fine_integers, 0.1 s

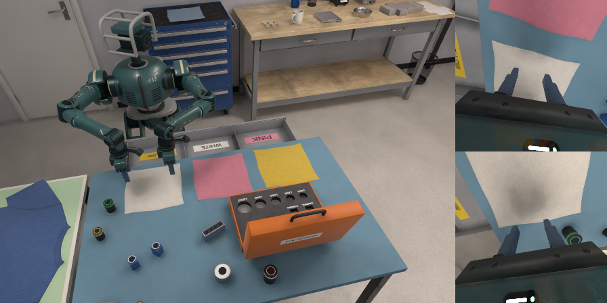R 569 -96 892, 0 0 -100, 100 -1 0, 51. L 570 95 892, 0 0 -100, 100 -1 0, 51. Base. Camera 1534 167 1857, -71 13 -69, 21 98 -3
56856,-9641,89245,-22284,-22111,59,5073,57032,9481,89207,-22320,-22106,-12,5077,0,0,0

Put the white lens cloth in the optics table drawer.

57950,-9782,86545,-22377,-22015,30,5074,58427,9330,86507,-22377,-22044,-30,5077,-2,2,0
